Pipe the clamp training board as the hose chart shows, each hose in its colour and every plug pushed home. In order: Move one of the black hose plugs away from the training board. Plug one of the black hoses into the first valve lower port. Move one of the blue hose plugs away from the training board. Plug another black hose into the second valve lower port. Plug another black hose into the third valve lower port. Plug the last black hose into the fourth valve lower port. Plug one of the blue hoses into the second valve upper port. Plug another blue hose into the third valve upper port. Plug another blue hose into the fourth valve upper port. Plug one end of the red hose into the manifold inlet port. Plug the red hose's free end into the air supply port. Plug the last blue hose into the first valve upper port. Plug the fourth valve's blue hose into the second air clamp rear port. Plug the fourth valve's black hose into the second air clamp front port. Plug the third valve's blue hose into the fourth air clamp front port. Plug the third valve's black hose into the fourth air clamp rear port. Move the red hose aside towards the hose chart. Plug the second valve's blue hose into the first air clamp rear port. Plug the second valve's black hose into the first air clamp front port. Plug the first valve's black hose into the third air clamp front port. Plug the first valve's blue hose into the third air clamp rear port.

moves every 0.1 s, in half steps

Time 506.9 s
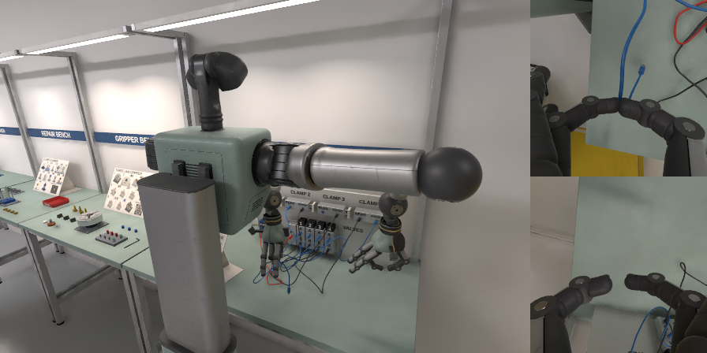C518 R588641442501600508401500516012t500484629i523602629m500514631r477603629e577540370 L504649471506599486539511592000t500509629i523422645m500495632r477422645e476556546

L528504485497516495500e509512488
L521502488498512497500
L510500494
L501500497
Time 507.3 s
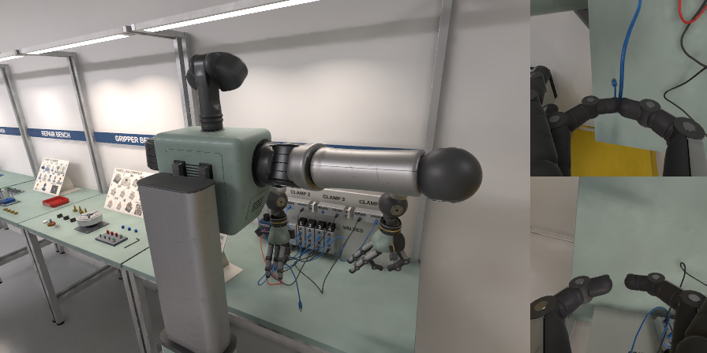C518 R588641442501600508401500516012t500484629i523602629m500514631r477603629e577540370 L510650468507599484548511587000t500509629i523422645m500495632r477422645e477558544

L497500499
hold
hold
hold
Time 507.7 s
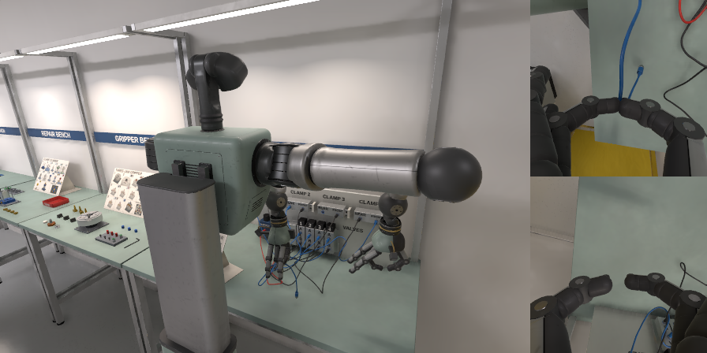C518 R588641442501600508401500516012t500484629i523602629m500514631r477603629e577540370 L510650468507598484547511587000t500509629i523422645m500495632r477422645e477558544

hold
L497498499
hold
hold
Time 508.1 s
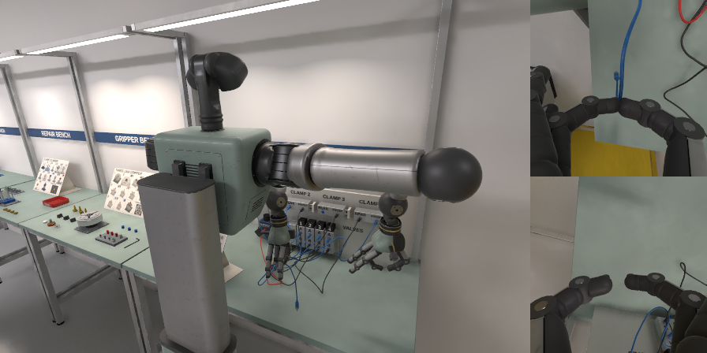C518 R588641442501600508401500516012t500484629i523602629m500514631r477603629e577540370 L510650468507598484547511587000t500509629i523422645m500495632r477422645e477558544

hold
hold
hold
hold
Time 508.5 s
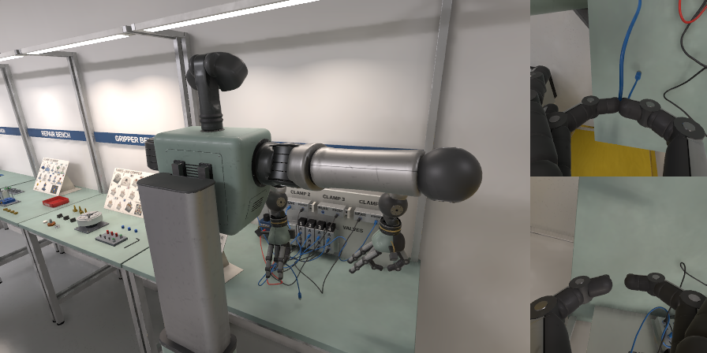C518 R588641442501600508401500516012t500484629i523602629m500514631r477603629e577540370 L510650468507598484547511587000t500509629i523422645m500495632r477422645e477558544

hold
hold
hold
hold
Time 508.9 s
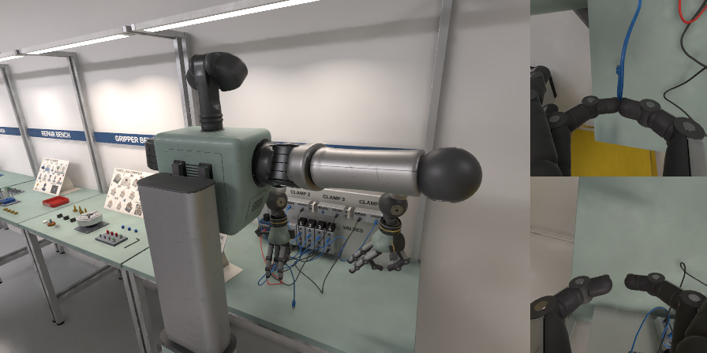C518 R588641442501600508401500516012t500484629i523602629m500514631r477603629e577540370 L510650468507598484547511587000t500509629i523422645m500495632r477422645e477558544

hold
hold
hold
hold
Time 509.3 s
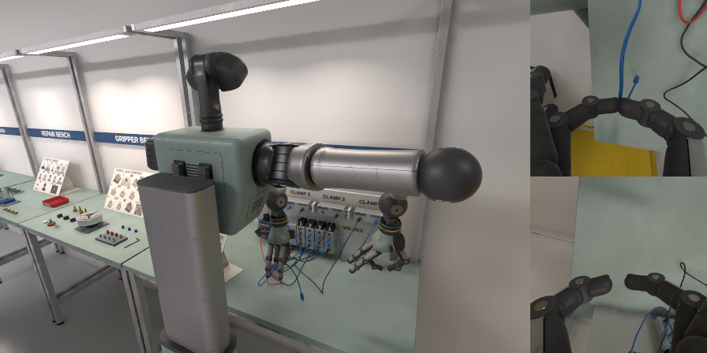C518 R588641442501600508401500516012t500484629i523602629m500514631r477603629e577540370 L510650468507598484547511587000t500509629i523422645m500495632r477422645e477558544

hold
hold
hold
hold
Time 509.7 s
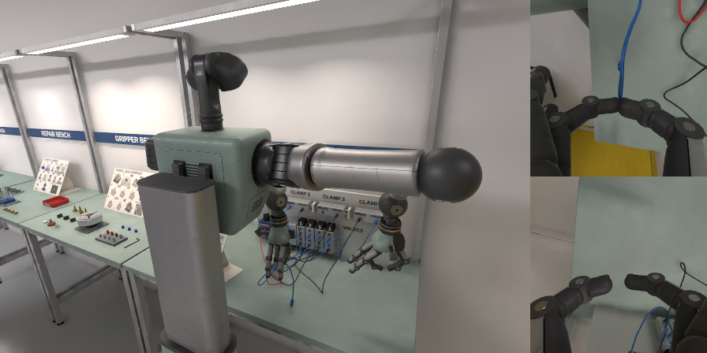C518 R588641442501600508401500516012t500484629i523602629m500514631r477603629e577540370 L510650468507598484547511587000t500509629i523422645m500495632r477422645e477558544

hold
hold
hold
hold
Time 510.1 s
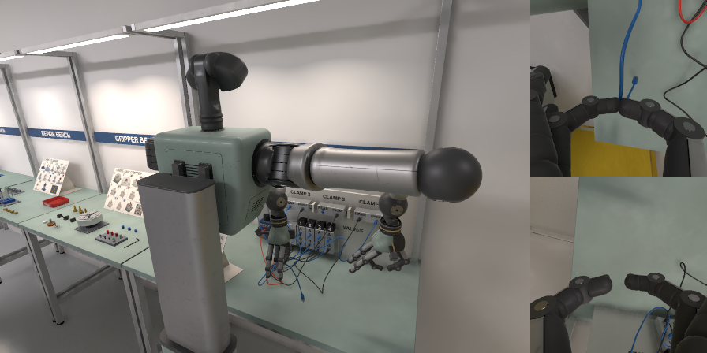C518 R588641442501600508401500516012t500484629i523602629m500514631r477603629e577540370 L510650468507598484547511587000t500509629i523422645m500495632r477422645e477558544

hold
hold
hold
hold
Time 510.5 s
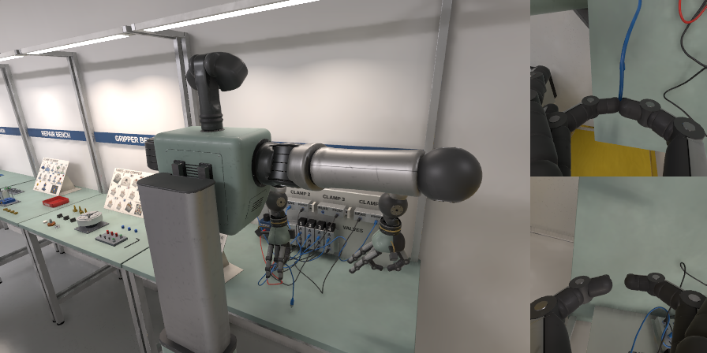C518 R588641442501600508401500516012t500484629i523602629m500514631r477603629e577540370 L510650468507598484547511587000t500509629i523422645m500495632r477422645e477558544

hold
hold
hold
hold
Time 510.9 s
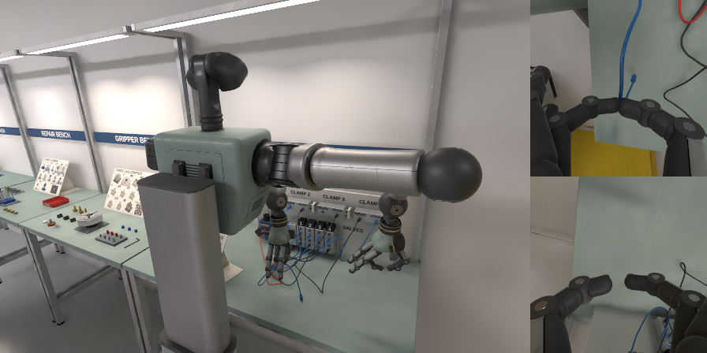C518 R588641442501600508401500516012t500484629i523602629m500514631r477603629e577540370 L510650468507598484547511587000t500509629i523422645m500495632r477422645e477558544

hold
hold
hold
hold
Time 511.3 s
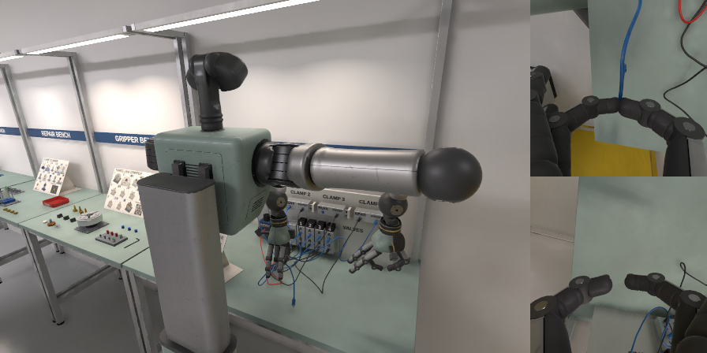C518 R588641442501600508401500516012t500484629i523602629m500514631r477603629e577540370 L510650468507598484547511587000t500509629i523422645m500495632r477422645e477558544

hold
hold
hold
hold
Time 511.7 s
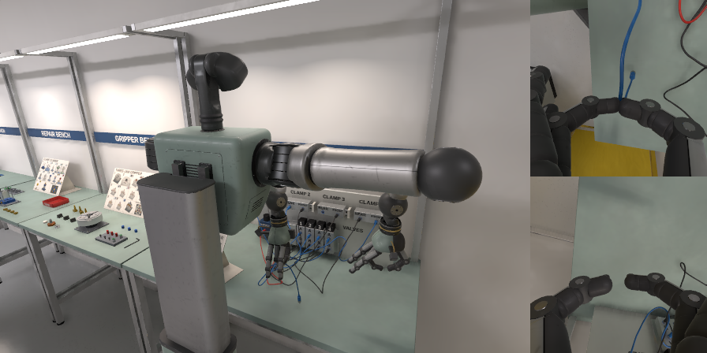C518 R588641442501600508401500516012t500484629i523602629m500514631r477603629e577540370 L510650468507598484547511587000t500509629i523422645m500495632r477422645e477558544

hold
L500510500
L503524501499500498500
L503536501
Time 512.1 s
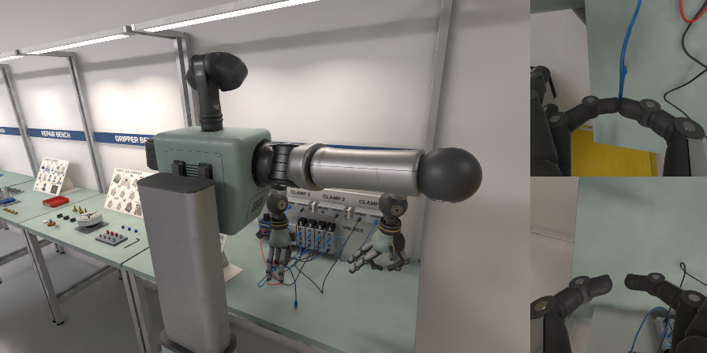C518 R588641442501600508401500516012t500484629i523602629m500514631r477603629e577540370 L511654469507598484547511587000t500509629i523422645m500495632r477422645e477560544

L500546504499500498500
L490552510498500497500
L475554516
L462552523
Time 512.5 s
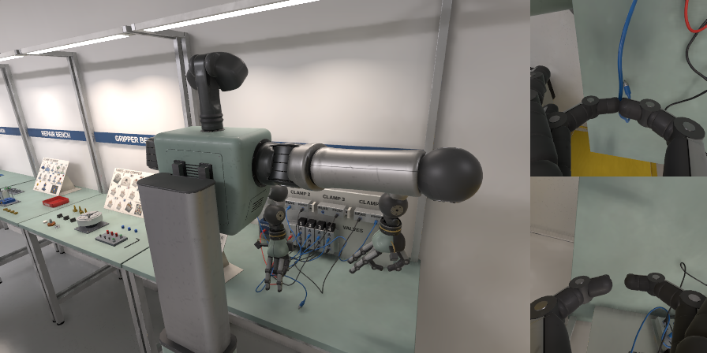C518 R588641442501600508401500516012t500484629i523602629m500514631r477603629e577540370 L508666472509598483547511587000t500509629i523422645m500495632r477422645e474567545

L455548527497500499500
L455546525
L456548524497500499500
L457548521496500500500
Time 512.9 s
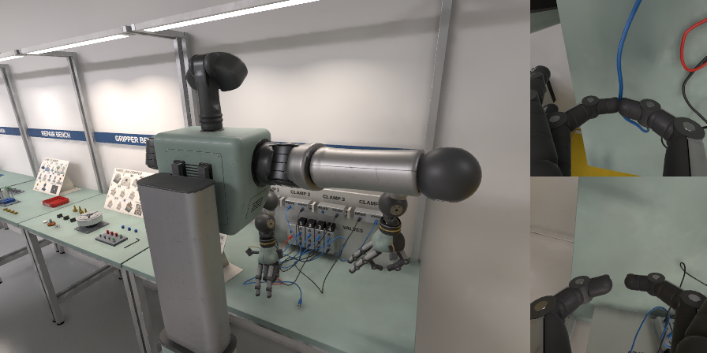C518 R588641442501600508401500516012t500484629i523602629m500514631r477603629e577540370 L499676477509598480547513587000t500509629i523422645m500495632r477422645e466574551

L459550521
L460552518497500502500
L462552519e467526511
L466548517497500502500
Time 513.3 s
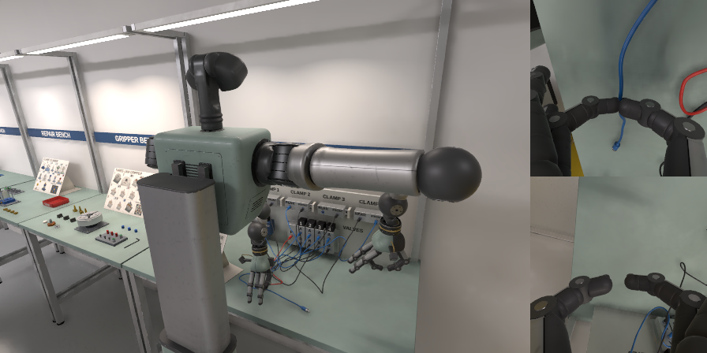C518 R588641442501600508401500516012t500484629i523602629m500514631r477603629e577540370 L491688482508597478547516587000t500509629i523422645m500495632r477422645e457580555

L473544513e464532506
L479534507e465536503
L483524507e471528502
L490512503500500500500
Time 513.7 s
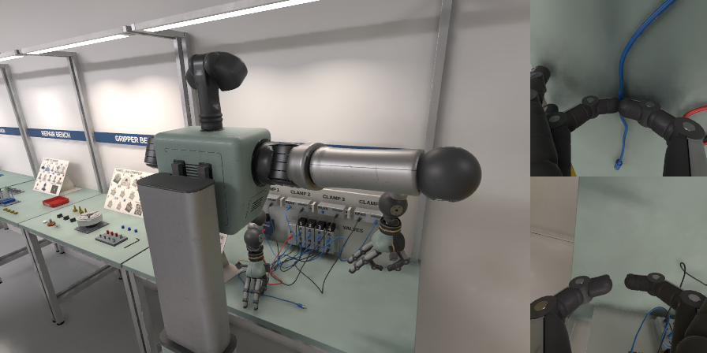C518 R588641442501600508401500516012t500484629i523602629m500514631r477603629e577540370 L487695484507597477547517587000t500509629i523422645m500495632r477422645e450587556

hold
hold
hold
hold
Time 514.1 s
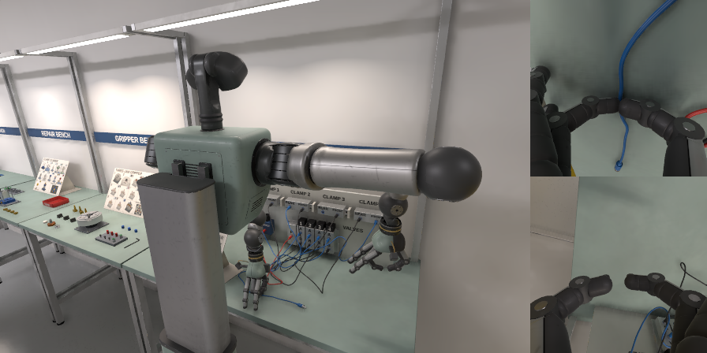C518 R588641442501600508401500516012t500484629i523602629m500514631r477603629e577540370 L487695483507597477547517586000t500509629i523422645m500495632r477422645e449587556

hold
Lt500492494i500495498m500514489r500494497
Lt500500498i500483490m500502496r500486492
Lt500506500i500485491m500493499r500481489
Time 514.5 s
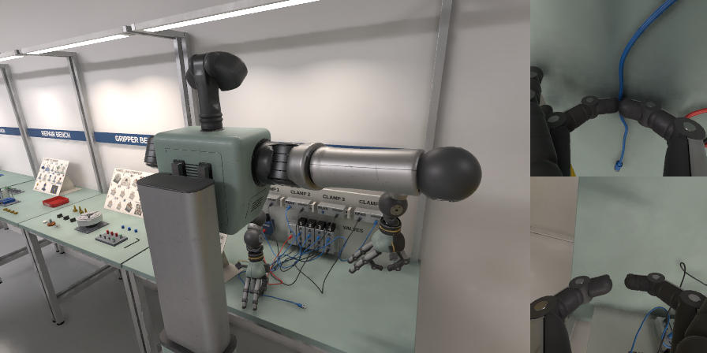C518 R588641442501600508401500516012t500484629i523602629m500514631r477603629e577540370 L487695483507597477547517587000t500509628i523412640m500494631r477414641e449587556

Lt500507500i500487491m500492499r500485490
Li500488491m500491500r500489492
Lm500496500r500492494
Lt500501500i500494495
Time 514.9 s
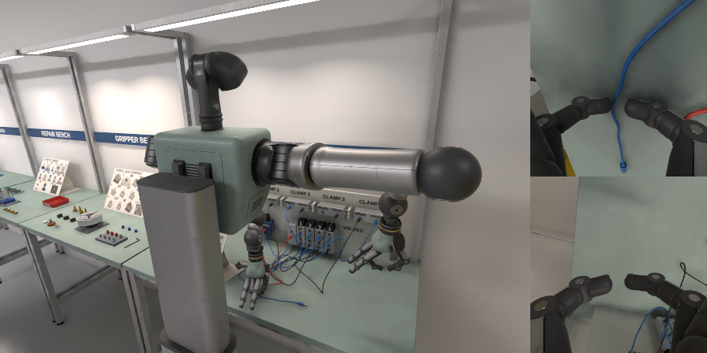C518 R588641442501600508401500516012t500484629i523602629m500514631r477603629e577540370 L487695483507597477547517587012t500515629i523398630m500486630r477399630e449587556

L497496499
L501484497
L510470494i500498498
L538464481500504496500
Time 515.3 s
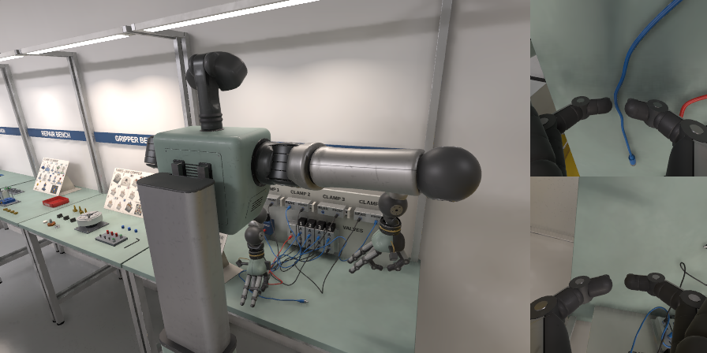C518 R588641442501600508401500516012t500484629i523602629m500514631r477603629e577540370 L489691482507597477547517586012t500515629i523399631m500486630r477397629e450586556

L567468468502506492500
L581480460506506490500
L585488455506506490500e567498452
L585492455503508489500e563498449
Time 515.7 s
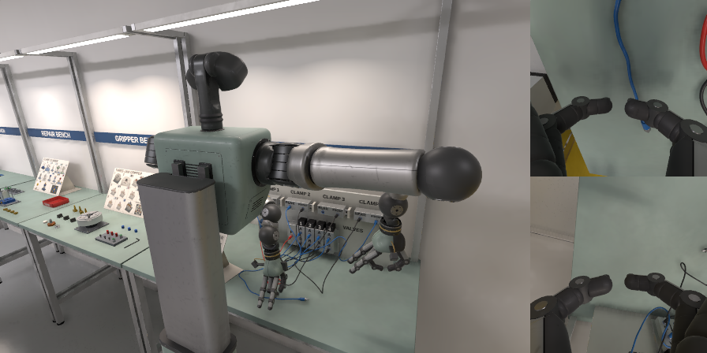C518 R588641442501600508401500516012t500484629i523602629m500514631r477603629e577540370 L508687474513597480553511584012t500515629i523399631m500486630r477397629e463585548

L581496460503508489500e545512450
L566496466504506491500e524526457
L545496478503504494500
L521498488502502495500
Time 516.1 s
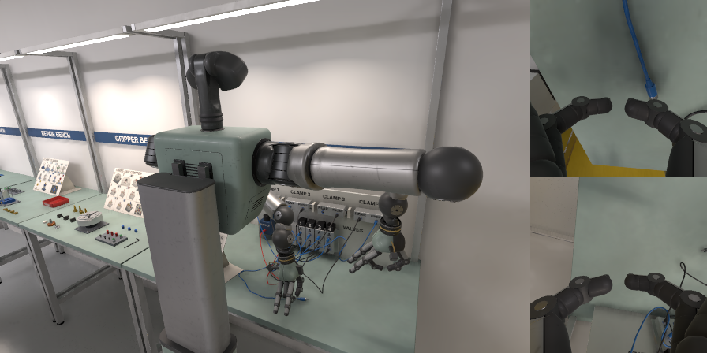C518 R588641442501600508401500516012t500484629i523602629m500514631r477603629e578540370 L521686468518597481557506582012t500515629i523399631m500486630r477397629e470588539

hold
L497498499
hold
L498500501500498500500
L499504507500488500500
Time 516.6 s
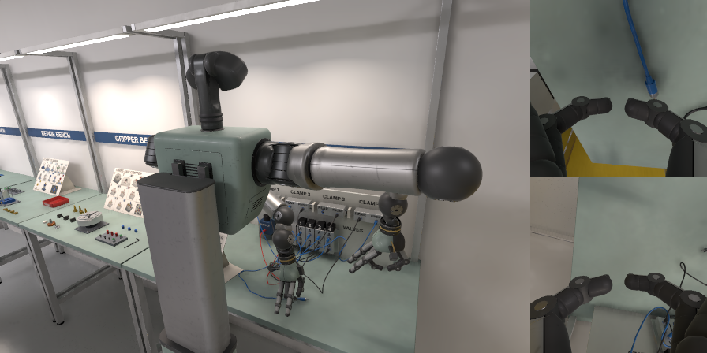C518 R588641442501600508401500516012t500484629i523602629m500514631r477603629e578540370 L521686467518596481557505582012t500515629i523399631m500486630r477397629e470588538

L502508512500478500500
L503512519500470500500
L505516522500466500500
L506522524502466499500
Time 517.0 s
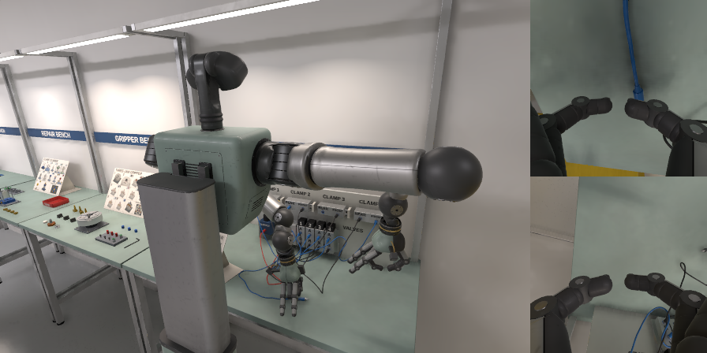C518 R588641442501600508401500516012t500484629i523602629m500514631r477603629e578540370 L523689471522597485538506592012t500515629i523399631m500486630r477397629e467592539

L504524520502470499500
L501524511500480500500
L497522504
L496518500
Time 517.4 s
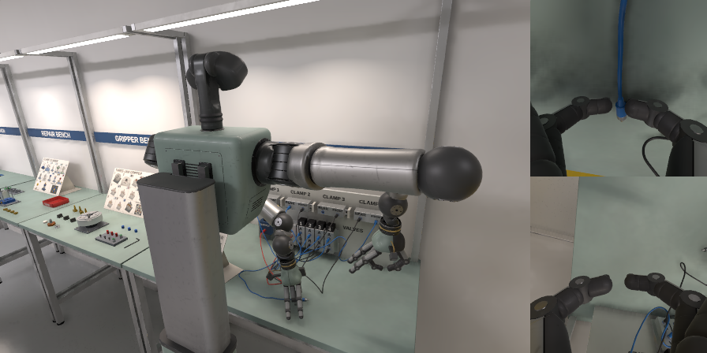C518 R588641442501600508401500516012t500484629i523602629m500514631r477603629e578540370 L524695474523597489524505597012t500515629i523399631m500486630r477397629e465596538

L497514499
Lt500500501
Li500499498m500501501
Lt500497502m500504501
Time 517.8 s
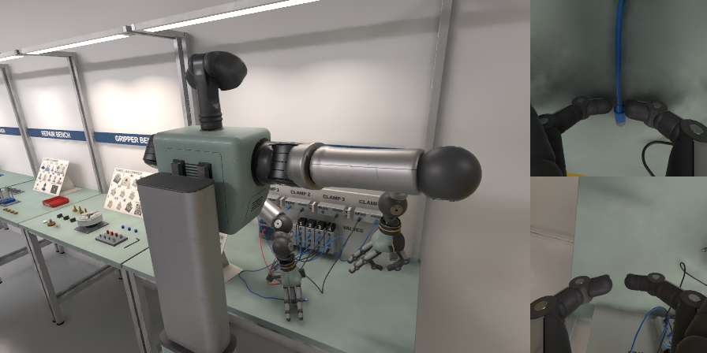C518 R588641442501600508401500516012t500484629i523602629m500514631r477603629e578540370 L524696475524597489524505597011t500514627i523399631m500486630r477397629e465596537

hold
Lm500504501
Lt500497502m500504501
Lm500505501
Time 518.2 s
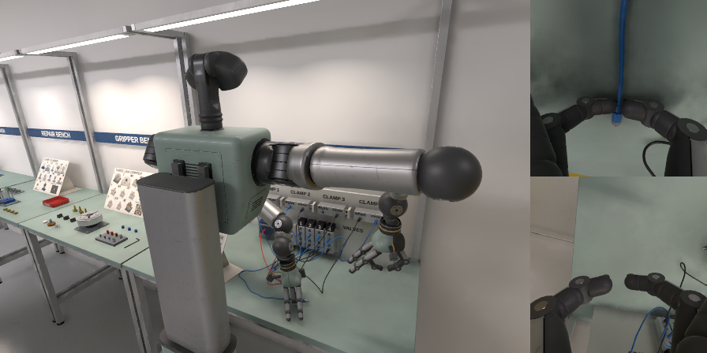C518 R588641442501600508401500516012t500484629i523602629m500514631r477603629e578540370 L524696474524597489524506597003t500511627i523400631m500491630r477397629e465596537

Lt500497501
Lt500497501m500505500
Lt500497501m500505500
Lt500497501m500505500
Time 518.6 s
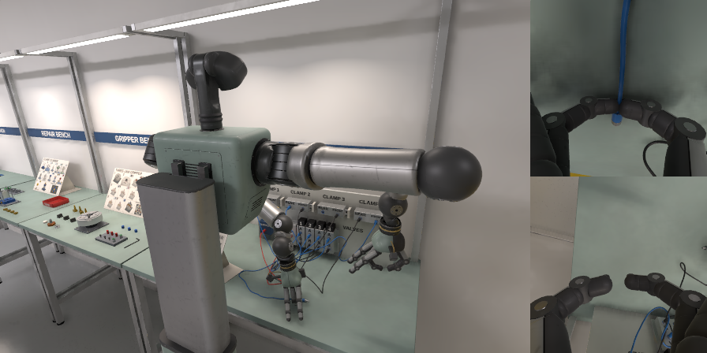C518 R588641442501600508401500516012t500484629i523602629m500514631r477603629e578540370 L524696474524597489524506597000t500509628i523400632m500493631r477397629e465596537

Lt500499500m500504498
Lt500495496i500499500m500511493r500503503
Lt500490494i500503502m500517488r500506505
Lt500489493i500506505m500518487r500506505
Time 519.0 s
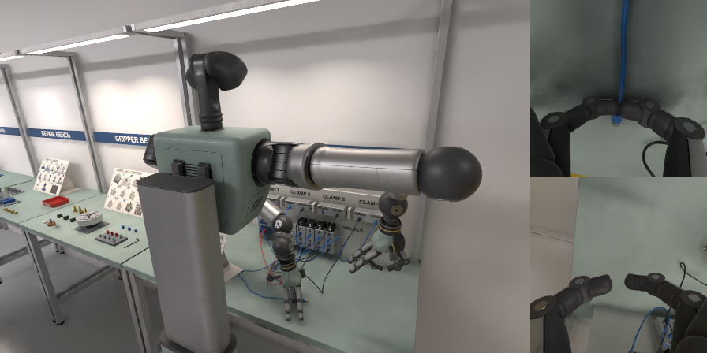C518 R588641442501600508401500516012t500484629i523602629m500514631r477603629e578540370 L524696475523597489524506597000t500508627i523399631m500496629r477400631e465596537

Lt500490495i500506505r500506505
Li500506505r500506505
Li500508507r500506505
Li500510507r500506504
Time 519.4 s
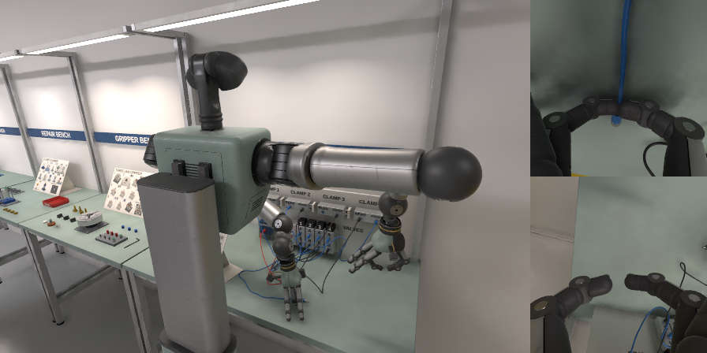C518 R588641442501600508401500516012t500484629i523602629m500514631r477603629e578540370 L524696474523597488524507597000t500507627i523401633m500496629r477407637e465596537

Li500509507m500517488r500504503
L497502502i500507505r500503502
L497492504r500503502
L499478503t500490494i500509507r500501501
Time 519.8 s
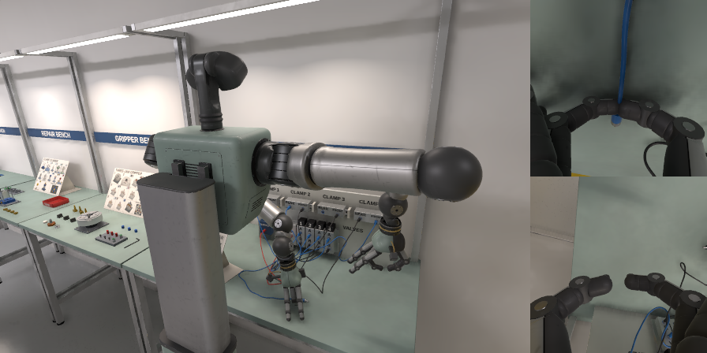C518 R588641442501600508401500516012t500484629i523602629m500514631r477603629e578540370 L524696474523597487524507597000t500507627i523403634m500496629r477411640e465596538

L502460508501496497500r500501501
L503446514497490499500t500491495m500516489
L510438526492480502500t500495498i500501501m500510494e495472528
L516434537488472502500t500496499m500508496e489472534
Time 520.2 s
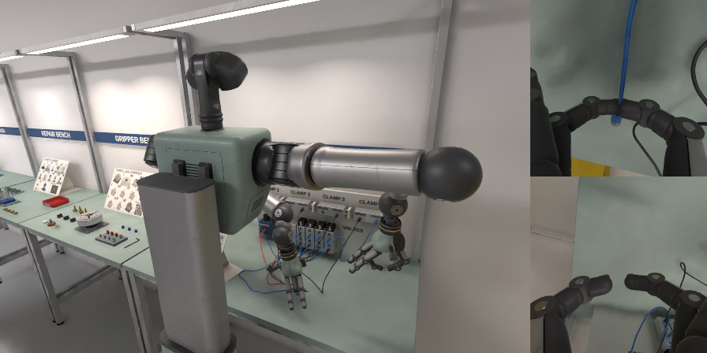C518 R588641442501600508401500516012t500484629i523602629m500514631r477603629e578540370 L525685478524596487515510598000t500508627i523411640m500496630r477412641e464592543

L519440542485470502500t500495498m500510494r500499499e480478534
L519444542483470502500
L517448543484468500500m500509495
L518450545484466500500r500503501
